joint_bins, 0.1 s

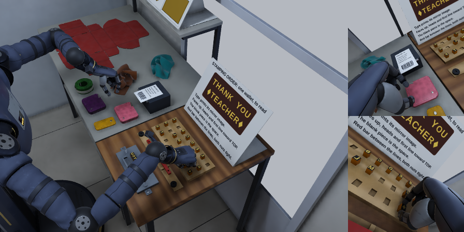R joints 50 50 -47 90 47 -58 25, 653 -303 35, 12 2 -99, 98 13 12, 5, tips 15 32 124, 16 59 125, 6 44 74, -10 40 66, -21 39 59. L joints 74 42 -68 129 50 -92 90, 483 92 142, 3 -24 -97, -99 -13 0, 11, tips 15 -28 124, 15 -65 125, 6 -44 74, -10 -40 66, -22 -39 59. Torso joints 630. Camera 346 -934 1061, 26 63 -73, 92 -38 0

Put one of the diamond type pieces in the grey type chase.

129 128 128 128 128 127 128 0 128 130 128 129 126 127 128 128 128 128 128 128 128 128 128 128 128 128 128 128 128 128 30 128 128 128 128 128 128 128 128 128 128 128 128 128 128 128 128
